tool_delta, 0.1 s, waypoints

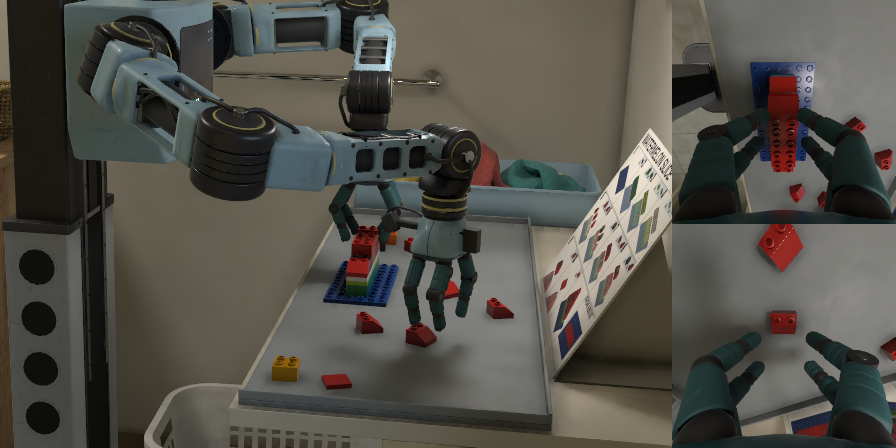R 153 501 1432, 0 100 0, 54 0 84, 45, tips 19 -31 131, 19 31 131, -19 31 131, -19 -31 131. L 63 468 1713, 2 100 1, 99 -2 -16, 24, tips 19 20 131, 19 -21 130, -19 -31 132, -19 28 133. Base. Camera 559, 1 26 97, 100 -3 0

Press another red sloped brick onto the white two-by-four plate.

R500500499499500500499t500500500i500500500m500500500r500500500 L500500502499501500485t500476489i500540476m500500500r500500500 B500500500
